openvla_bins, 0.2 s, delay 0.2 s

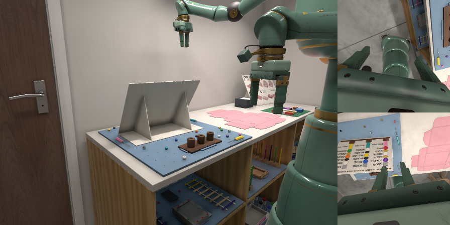R 92 -391 1134, 6 98 17, 69 -17 70, 32. L 271 -21 556, 0 97 23, -10 -23 97, 110. Base. Camera 1142, 0 -97 -23

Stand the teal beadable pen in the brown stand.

135 127 134 126 127 126 73 128 128 128 128 128 128 255 128 128 128
